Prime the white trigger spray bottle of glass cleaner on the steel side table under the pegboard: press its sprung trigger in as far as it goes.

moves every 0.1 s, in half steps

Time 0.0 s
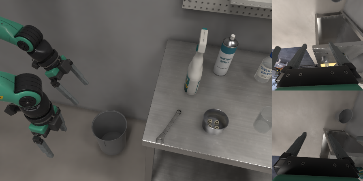C551 R439663335500600500526500597080e398559323 L452662383546588488526500597080e370582404

hold
B502502500
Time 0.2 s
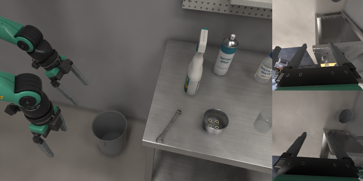C551 R440663335500600500526500597080e398559323 L452662383546588488526500597080e370582404

B507507500
B515515500
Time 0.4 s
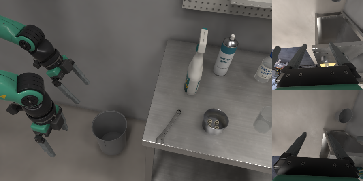C551 R441663336500600500526500597080e399559324 L454662384546588488526500597080e371582405

B523523500
B529530500
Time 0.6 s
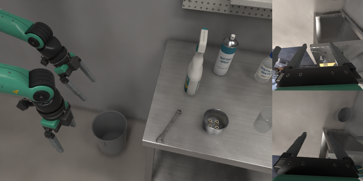C551 R448663340500600500526500597080e404559327 L460662388547588488526500597080e377582408

B535536499
B540541499
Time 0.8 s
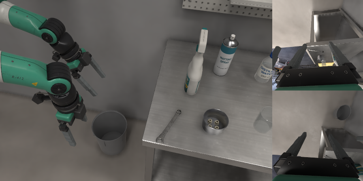C551 R457663346500600500526500597080e413559332 L470662393547588488526500597080e385582414

B545545499
B547547500
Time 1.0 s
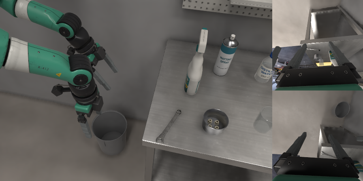C551 R466663351500600500526500597080e424559339 L479662398547588488526500597080e397582420

B548549500
B549549499
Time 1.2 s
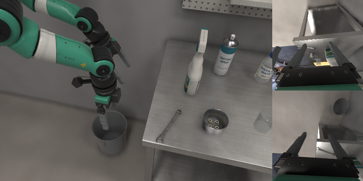C551 R482663360500600500526500597080e437559346 L494662407547588488526500597080e409582428

B548548499
B546546499
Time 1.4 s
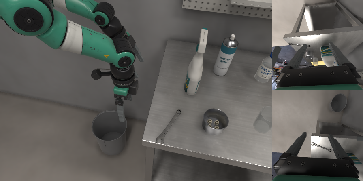C551 R492663365500600500526500596080e450559353 L504662413547588488526500597080e422582435

B543543500
B539539500
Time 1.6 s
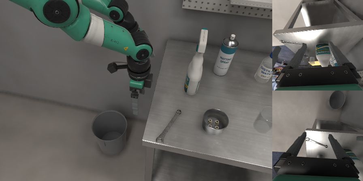C551 R503663372500600500526500596080e461559360 L516662419547588488526500597080e434582441

B533534500
B526527499
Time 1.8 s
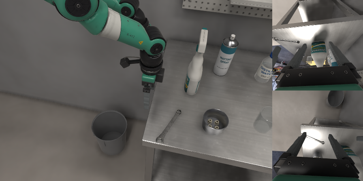C551 R512663377500600500526500596080e470559365 L525662425547588487526500597080e443582447

B520520499
B511512500
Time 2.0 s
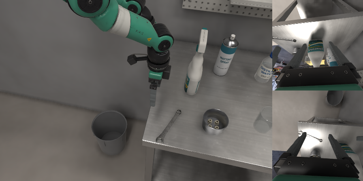C551 R518663380500600500526500596080e476559368 L530662428546588487526500596080e448582450

B503505500
hold
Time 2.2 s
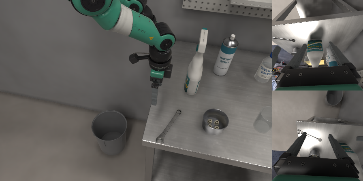C551 R519663381500600500526500596080e477559369 L531662429546588487526500596080e450582451

hold
hold
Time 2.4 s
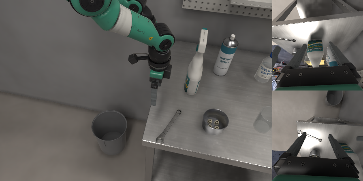C551 R518663381500600500527500596080e477559369 L531662429546588487526500596080e449582451

hold
L507488496497500490500
L518476493495500478500
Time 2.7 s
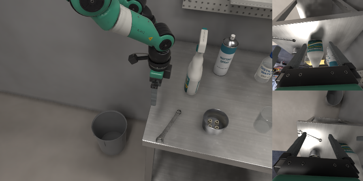C551 R518663381500600500527500596080e477559369 L531662428547587487526500596080e449582451

L525460489490502467500
L532450485488502458500
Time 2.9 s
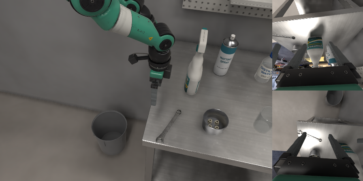C551 R518663381500600500526500596080e477559369 L533660428552584486526500596080e447582452

L534442484488502455500
L535436483487502454500
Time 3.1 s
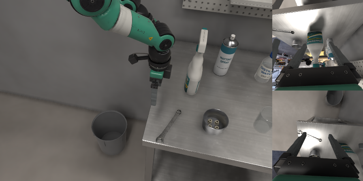C551 R518663381500600500526500596080e477559369 L536655427563576482527500596080e444582453

L535436483485502452500
L534438484487502451500
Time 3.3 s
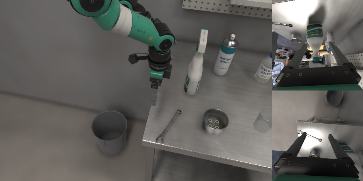C551 R519663381500600500526500596080e477559369 L539650425572566479528500596080e442581453

L534446484487502451500
L534454484487502454500
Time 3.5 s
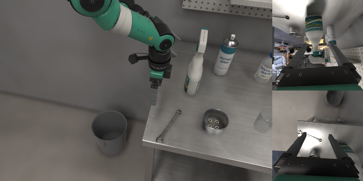C551 R519663381500600500526500596080e477559369 L541647424578558477528500596080e441581454

L531464484488502458500
L525474486489502465500
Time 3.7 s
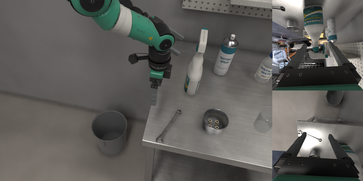C551 R519663381500600500526500596080e477559369 L544642423586545475529500596080e442581453

L516486491492500475500
L509494495495500485500
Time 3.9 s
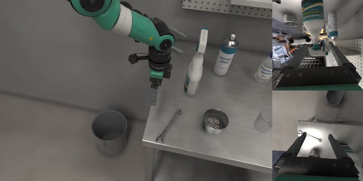C551 R519663381500600500526500596080e477559369 L546641422589537473529500596080e444582453

hold
hold
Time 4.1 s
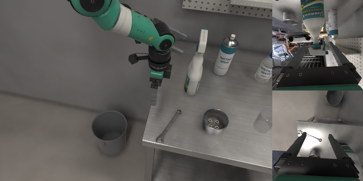C551 R519663381500600500526500596080e477559369 L546641422590535473529500596080e445582453

hold
hold
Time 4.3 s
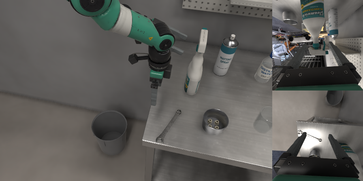C551 R519663381500600500526500596080e477559369 L546641422590534473529500596080e445582452

L524500498
L547500494
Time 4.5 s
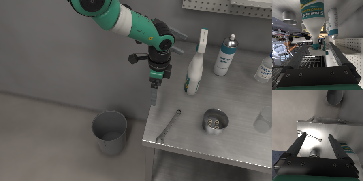C551 R518663381500600500526500596080e477559369 L548641422590534473529500596080e445582452

L566502488500498500500
L572504486
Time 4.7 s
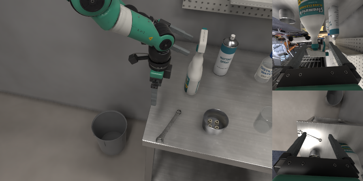C551 R519663381500600500526500596080e477559369 L553641421590534473528500596080e450582451

L571508484
L569508483
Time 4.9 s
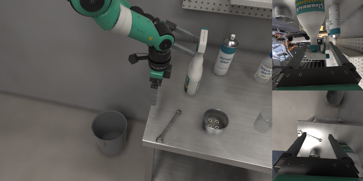C551 R519663381500600500526500596080e477559369 L559641419590534474528500596080e456582449

L562508484
L549506487
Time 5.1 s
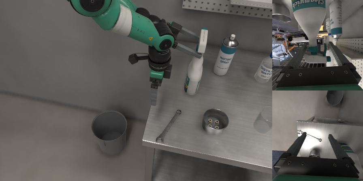C551 R519663381500600500526500596080e477559369 L564642418590534474528500596080e462581447

L532504491
hold
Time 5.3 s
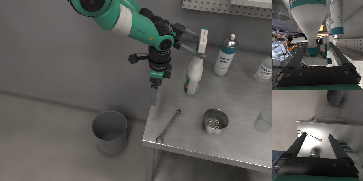C551 R519663381500600500526500596080e477559369 L566642417590534474528500596080e467580446

hold
L502500499500500500466
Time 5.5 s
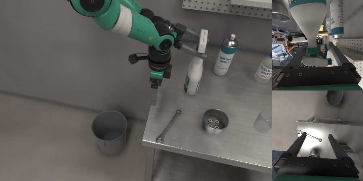C551 R519663381500600500526500596080e477559369 L567642417590534474528500596080e468580446

hold
hold
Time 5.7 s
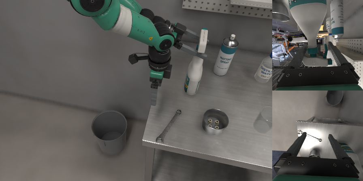C551 R519663381500600500527500596080e477559369 L567642417590534474528500596076e468580446

hold
hold
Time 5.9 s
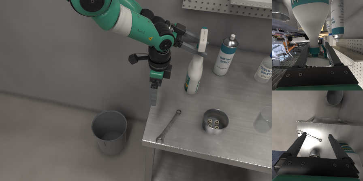C551 R519663381500600500527500596080e477559369 L567642417590534473528501596053e468580446

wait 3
L501500502501500502527
hold
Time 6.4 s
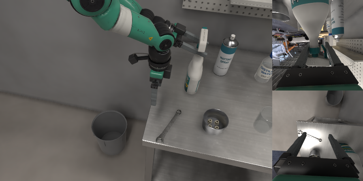C551 R519663381500600500526500596080e477559369 L567642417590534473528501596053e468580446

hold
hold
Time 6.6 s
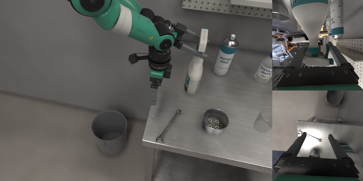C551 R519663381500600500526500596080e477559369 L567642417590534474528500596080e468580446

hold
hold
L497500505
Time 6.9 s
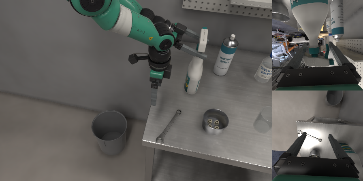C551 R519663381500600500526500596080e477559369 L567642417590535474528500596080e468580446

L492500512500498500500
L474496522
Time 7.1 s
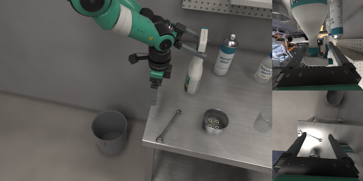C551 R519663381500600500527500596080e477559369 L566642418590535474528500596080e467580446

L446492526
L413486530
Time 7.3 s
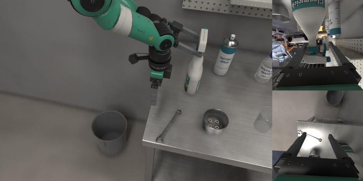C551 R519663381500600500527500596080e477559369 L562642420590535474527500596080e463581447

L384484534
L371482537
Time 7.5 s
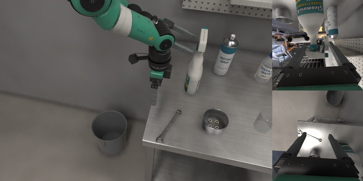C551 R519663381500600500527500596080e477559369 L553641423590535475527500596080e453582450

L372480536
L397482528
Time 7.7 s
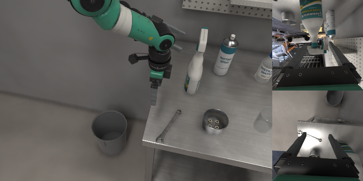C551 R518663381500600500526500596080e477559369 L543639425590535475527500596080e442581453

L436488518500500497500
hold
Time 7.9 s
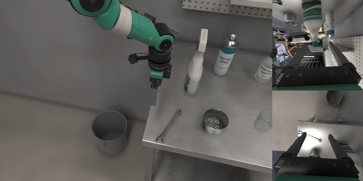C551 R518663381500600500527500596080e477559369 L537638427590535475527500596080e435580455

L490498503
hold
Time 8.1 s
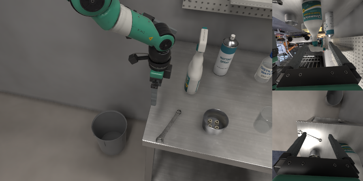C551 R519663381500600500527500596080e477559369 L537638427590534475527500596080e434580455

hold
hold
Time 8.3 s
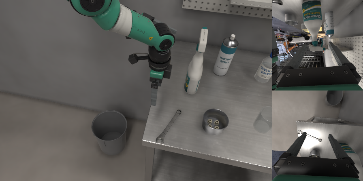C551 R519663381500600500526500596080e477559369 L537638427591534475527500596080e434580455

hold
hold
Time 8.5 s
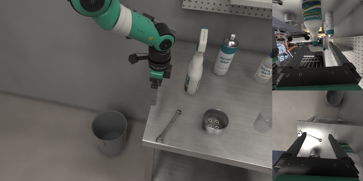C551 R519663381500600500526500596080e477559369 L537638427591534475527500596080e434580455

hold
hold
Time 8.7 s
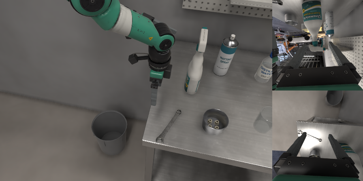C551 R519663381500600500526500596080e477559369 L537638427590534475527500596080e434580455

hold
hold
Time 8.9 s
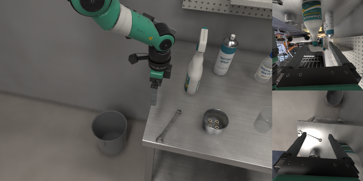C551 R519663381500600500526500596080e477559369 L537638427590534475527500596080e434580455

done
